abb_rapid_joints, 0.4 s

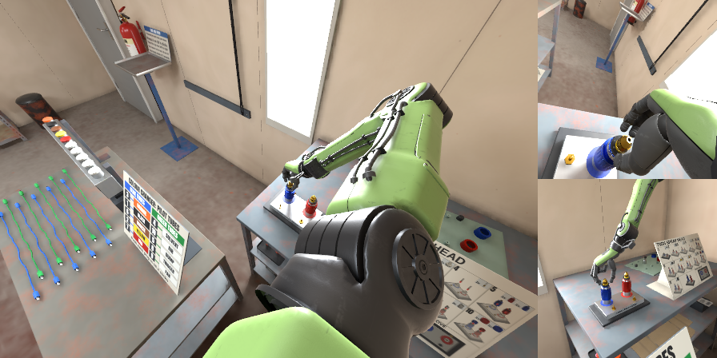R joints -56 92 97 -22 115, 355 -535 985, 1 2 -100, 89 -46 0, 33, tips 15 22 124, 24 70 125, 6 71 125, -10 40 66. Torso joints 893. Base. Head -52 50. Camera 97 -61 1644, 39 -51 -77, -79 -61 0
MoveAbsJ [-56.1,91.5,96.8,-21.7,114.7], vmax, fine, tool0;
g_MoveTo 33.3;
Set_thumb [14.7,22.2,124.3];
Set_index [24.1,70.3,125.4];
Set_middle [5.9,70.6,125.3];
Set_ring [-9.9,40.3,65.6];
Set_torso [893.3];
Set_base [0.0,0.0,0.0];
Set_head [-52.1,50.0];

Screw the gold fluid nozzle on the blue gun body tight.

MoveAbsJ [-54.0,89.5,93.3,-12.4,101.9], vmax, fine, tool0;
Set_thumb [15.1,22.3,124.3];
Set_index [24.0,70.7,125.6];
Set_middle [5.5,71.1,125.5];
Set_ring [-9.9,40.4,65.1];
